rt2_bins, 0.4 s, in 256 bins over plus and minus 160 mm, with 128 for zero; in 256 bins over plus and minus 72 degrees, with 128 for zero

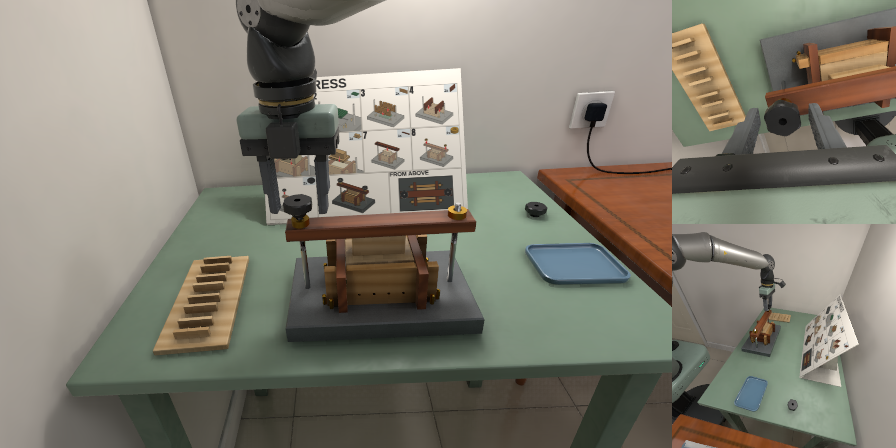R 426 436 933, 1 0 -100, -13 -99 0, 54. Base. Camera -19 381 1156, 87 2 -50, -1 -100 -6

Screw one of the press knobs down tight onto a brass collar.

0 127 128 128 128 128 175 131 128 128 128
